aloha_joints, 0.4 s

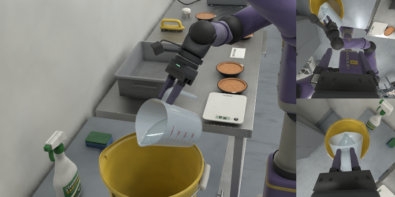R joints 60 -10 -67 87 35 -80 -149, 349 196 445, 40 47 -78, 77 -64 1, 22. L joints 133 22 -91 72 125 -115 58, 320 77 702, 0 0 -100, 0 -100 0, 68. Torso joints 736. Camera 139 945 942, 28 -79 -54, -95 -29 -6
[2.313, 0.384, -1.580, 1.265, 2.182, -2.007, 1.017, 1.00, 1.051, -0.177, -1.169, 1.517, 0.614, -1.401, -2.600, 0.32, 0.736]

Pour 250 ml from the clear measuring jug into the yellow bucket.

[2.313, 0.384, -1.580, 1.266, 2.182, -2.007, 1.018, 1.00, 1.054, -0.177, -1.167, 1.520, 0.616, -1.406, -2.599, 0.00, 0.736]
